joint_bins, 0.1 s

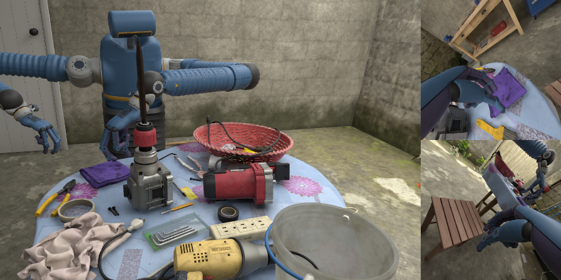R joints 61 99 -52 139 105 -33 -24, 499 -360 674, 10 15 -98, 56 81 18, 31, tips 15 19 145, 24 65 142, 7 65 142, -9 31 70. L joints 117 25 -91 89 95 -53 3, 844 -87 788, 2 -4 -100, -46 88 -4, 36, tips 15 -16 144, 23 -67 142, 6 -67 142, -9 -31 70. Torso joints 101. Camera 1753 -85 1203, -88 28 -38, 28 96 4

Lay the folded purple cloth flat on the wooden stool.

128 128 128 128 128 128 128 68 128 128 128 128 128 128 128 128 128 128 128 128 127 128 128 128 127 128 128 80 128 128 128 128 128 128 128 128 128 128 128 128 128
